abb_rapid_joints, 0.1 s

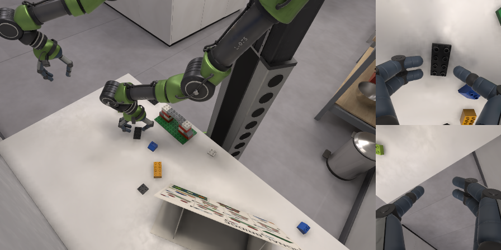R joints 0 51 25 -1 -116 -1, 647 -228 963, -1 0 -100, 100 1 -1, 46, tips 0 -33 146, 12 31 146, -12 31 146. L joints -33 18 50 10 -107 14, 394 -6 784, 0 0 -100, -95 32 0, 44, tips 0 31 129, 12 -30 130, -12 -30 131. Torso joints 776. Base. Camera 464 594 1629, -28 -53 -80, -94 34 11
T_ROB_R: MoveAbsJ [0.4,50.8,24.6,-0.8,-115.8,-0.9], vmax, fine, tool0;
T_ROB_R: g_MoveTo 46.4;
T_ROB_R: Set_thumb [0.0,-32.6,145.6];
T_ROB_R: Set_index [11.5,30.9,146.5];
T_ROB_R: Set_middle [-11.5,30.9,146.5];
T_ROB_L: MoveAbsJ [-33.2,17.5,50.4,9.8,-106.6,13.8], vmax, fine, tool0;
T_ROB_L: g_MoveTo 44.2;
T_ROB_L: Set_thumb [0.0,31.1,129.0];
T_ROB_L: Set_index [11.5,-30.3,130.4];
T_ROB_L: Set_middle [-11.5,-30.2,130.7];
Set_torso [776.0];
Set_base [0.0,0.0,0.0];

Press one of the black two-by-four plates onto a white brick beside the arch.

T_ROB_R: MoveAbsJ [0.4,50.9,24.4,-0.8,-115.7,-0.9], vmax, fine, tool0;
T_ROB_R: Set_thumb [0.0,-32.5,144.9];
T_ROB_R: Set_index [11.5,30.4,146.2];
T_ROB_R: Set_middle [-11.5,30.4,146.2];
T_ROB_L: MoveAbsJ [-33.3,17.9,49.2,9.7,-105.9,13.8], vmax, fine, tool0;
T_ROB_L: Set_thumb [0.0,30.7,129.2];
T_ROB_L: Set_index [11.5,-30.0,130.3];
T_ROB_L: Set_middle [-11.5,-29.7,130.9];
Set_base [-0.1,-0.1,0.0];
